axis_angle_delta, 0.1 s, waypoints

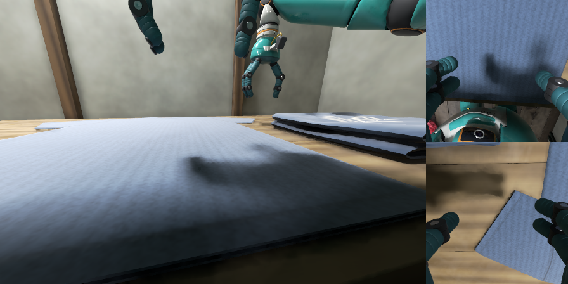R 543 -389 920, 0 0 -100, 20 98 0, 80, tips 0 -50 146, 12 47 147, -12 47 147. L 344 -105 956, 0 0 -100, -20 -98 0, 81, tips 0 50 146, 12 -48 146, -12 -48 146. Base. Head -25 15. Camera 172 -40 884, 88 -41 -26, -42 -91 0

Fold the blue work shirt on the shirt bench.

right position: 3.3 -1.3 -0.6; rotation: -0.26 -0.39 0.89 1.1; gripper: 7.1; thumb: 0.0 0.5 -0.1; index: 0.0 -0.5 0.0; middle: 0.0 -0.5 0.0
left position: -3.5 -2.8 -1.9; rotation: -0.11 -0.07 0.99 1.0; gripper: 7.1; thumb: 0.0 -0.7 0.0; index: 0.0 0.5 0.0; middle: 0.0 0.5 0.0
base: 0.0 0.0 0.0
head: 0.2 0.6
